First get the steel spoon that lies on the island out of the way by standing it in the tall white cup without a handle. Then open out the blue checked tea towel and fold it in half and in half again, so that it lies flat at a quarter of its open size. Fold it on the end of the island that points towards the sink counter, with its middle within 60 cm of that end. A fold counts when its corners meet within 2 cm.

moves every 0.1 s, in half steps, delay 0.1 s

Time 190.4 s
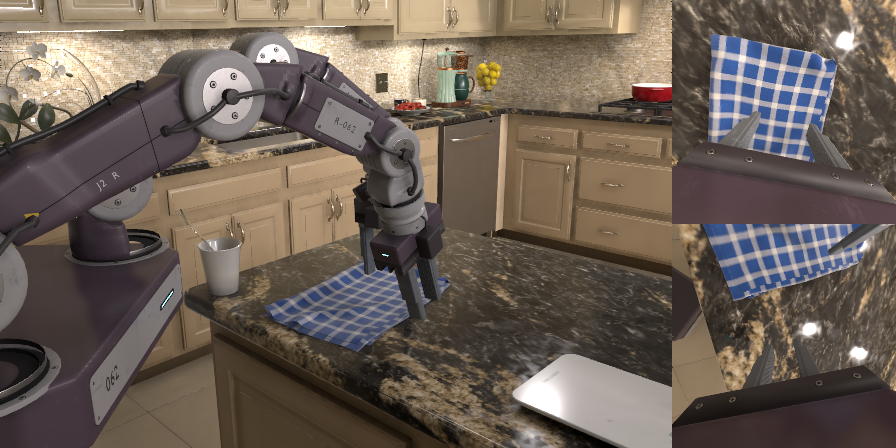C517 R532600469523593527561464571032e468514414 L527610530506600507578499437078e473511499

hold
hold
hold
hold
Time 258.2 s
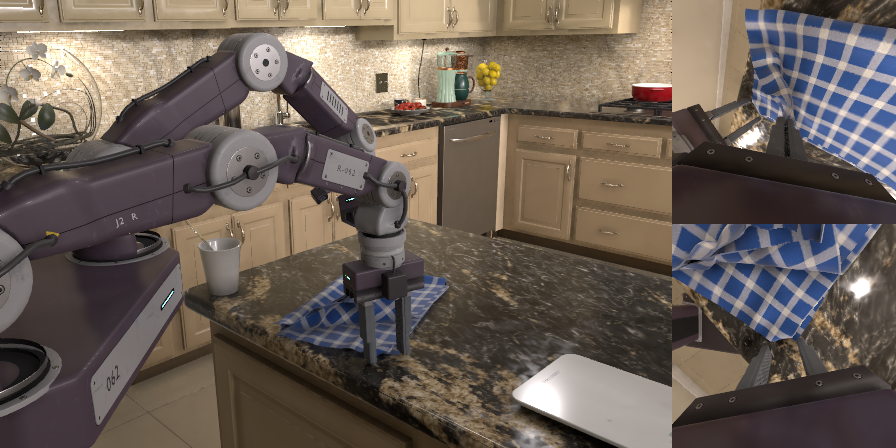C517 R517618467504600502592496539044e469535424 L515604503512583445544545577003e466510508

hold
R497492496
hold
hold
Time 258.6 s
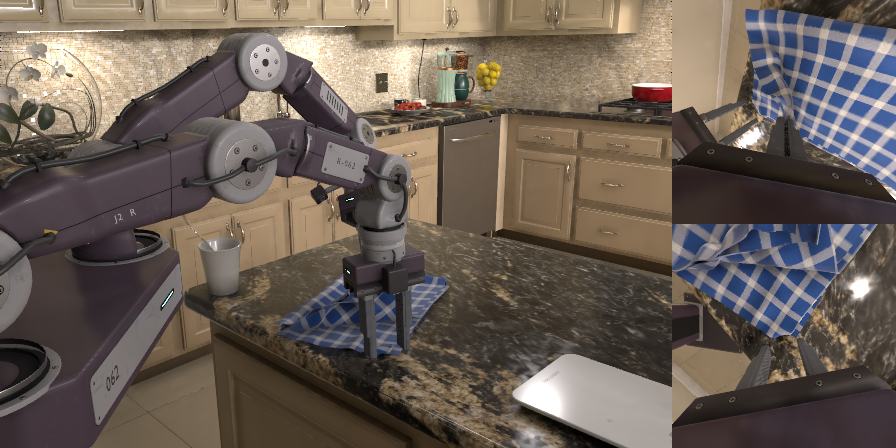C517 R517616467504600502592496539044e469533424 L515604503512583445544545578003e466510508

R492500502500518500518
R486498508499536502500
R483498511500544504500
R483498511500544504500
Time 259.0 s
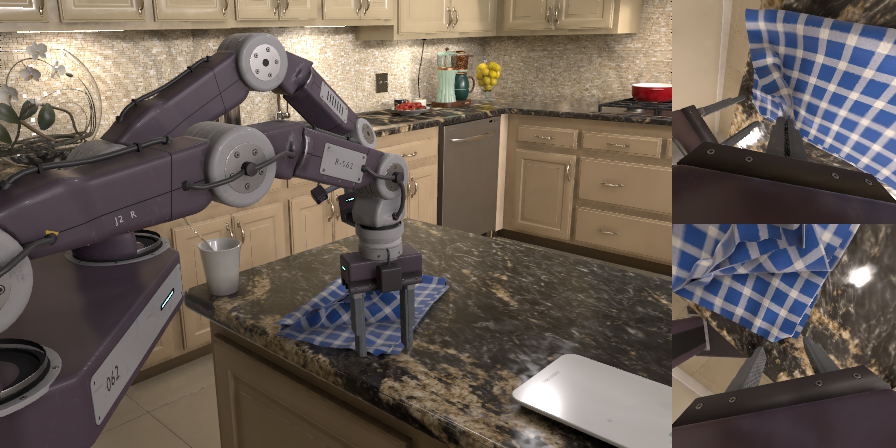C517 R515616469502600501598498519062e468536425 L515604503512583445544545578003e466510508

R483498511500544504500
R483498511500540504500
R488498505499524502500
R494500499500508500500
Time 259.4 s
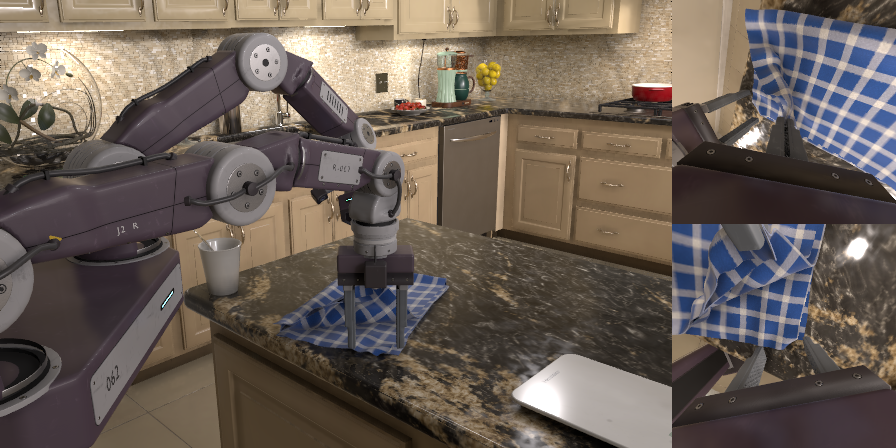C517 R513616471500600500600500492062e467541427 L515604503512583445544545578003e466510508

hold
hold
R498506499505504498500
R497514501510508499500
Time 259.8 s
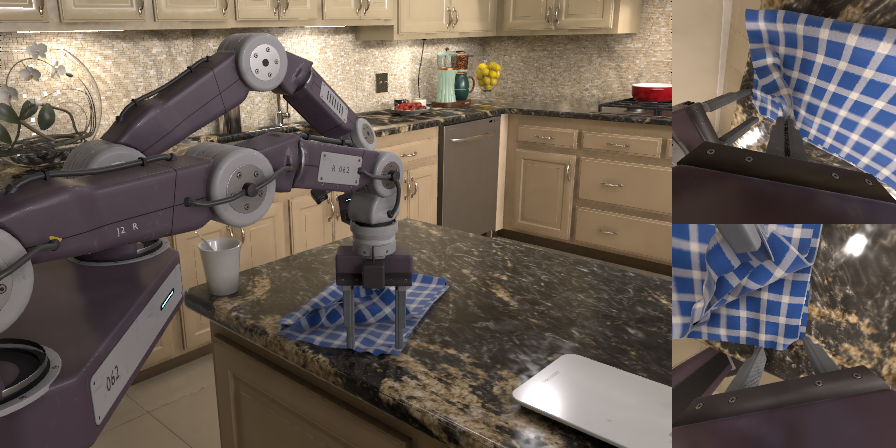C517 R513617471500600501600500490062e467539426 L515604503512583445544545577003e466510508

R497514498
R497512496
R498510499
R498506499
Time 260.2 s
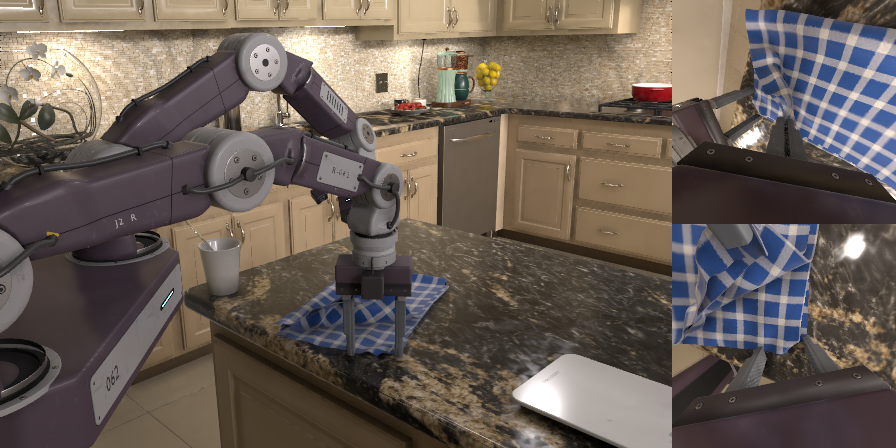C517 R513620472500600504599500488062e468537426 L515604503512583445544545578003e466510508

R497502498
R497502498500500500495
R499502497500498500500
R500502496500496500490
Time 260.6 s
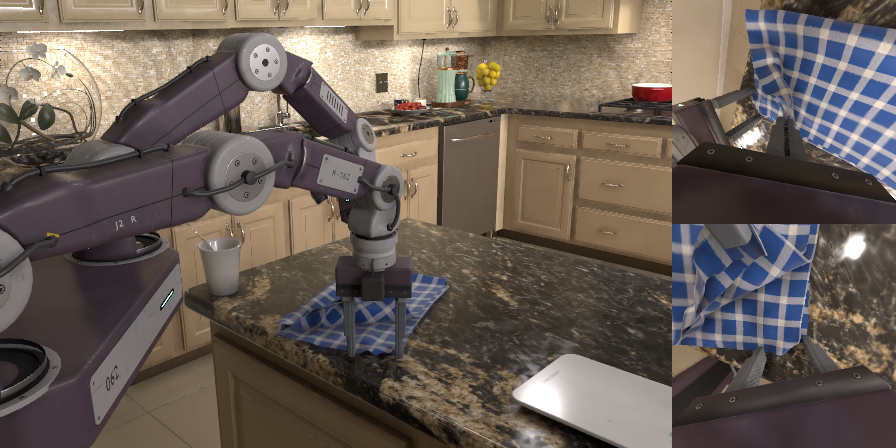C517 R513620472500600504599500489057e468538426 L515604503512583445544545578003e466510508

R503502495500494500500
R503502495500494500496
R503502495500494500500
R501502494500494500500
